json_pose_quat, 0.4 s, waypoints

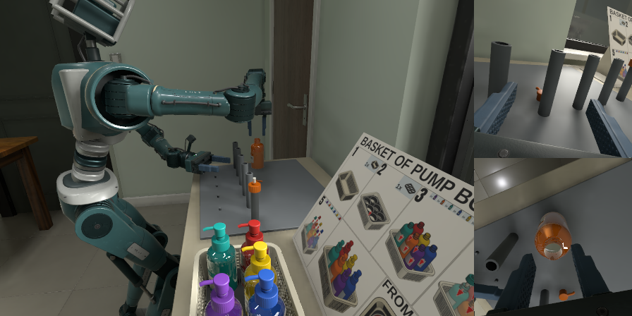R 527 -197 974, 0 0 -100, 80 -60 0, 42. L 339 -228 895, 51 -86 0, -86 -51 0, 80. Base. Camera -114 -1010 1241, 52 78 -34, 82 -57 -4
{"right": {"position": [0.527, -0.197, 0.974], "rotation": [0.001, -0.895, -0.445, -0.002], "gripper": 0.042}, "left": {"position": [0.339, -0.228, 0.895], "rotation": [0.348, 0.614, -0.348, 0.617], "gripper": 0.080}, "base": [0.000, 0.000, 0.000]}

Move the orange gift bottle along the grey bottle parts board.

{"right": {"position": [0.527, -0.197, 0.945]}}
